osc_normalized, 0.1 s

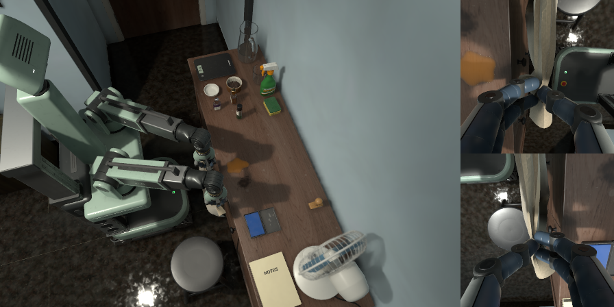R 440 -399 922, 0 0 -100, 100 0 0, 0, tips 0 -7 146, 12 5 147, -12 4 147. L 438 -219 922, 0 0 -100, -100 0 0, 0, tips 0 8 146, 12 -5 147, -12 -5 147. Camera 397 -777 2134, 12 43 -89, 96 -27 0

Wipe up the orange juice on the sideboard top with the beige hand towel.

[0.098, 0.070, -0.031, 0.000, 0.000, 0.000, 1.00, 0.000, 0.000, 0.000, 0.000, 0.000, 0.000, 0.000, 0.000, 0.000, 0.094, 0.077, -0.034, 0.000, 0.000, 0.000, 1.00, 0.000, 0.000, 0.000, 0.000, 0.000, 0.000, 0.000, 0.000, 0.000]
